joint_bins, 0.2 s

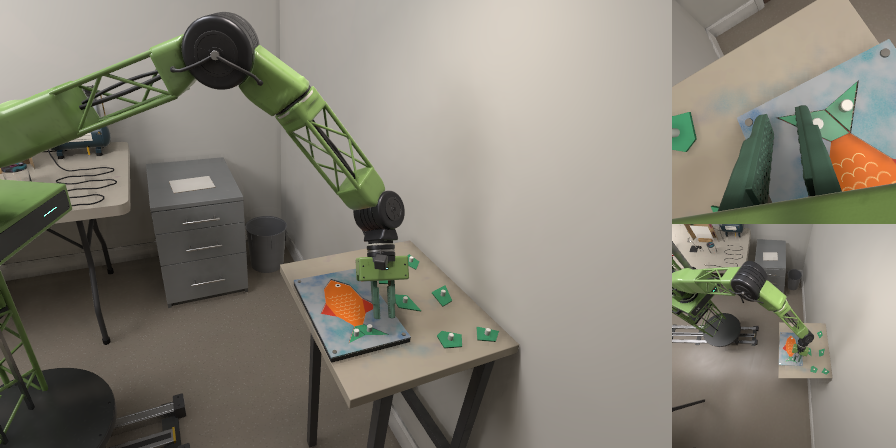R joints -4 62 79 128 -47 123, 1042 -70 55, 11 -57 -81, -98 -18 -1, 22. Torso joints 735. Base. Camera 932 -793 695, -1 87 -49, 100 5 6

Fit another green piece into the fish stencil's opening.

126 135 108 130 122 112 55 128 128 128 128
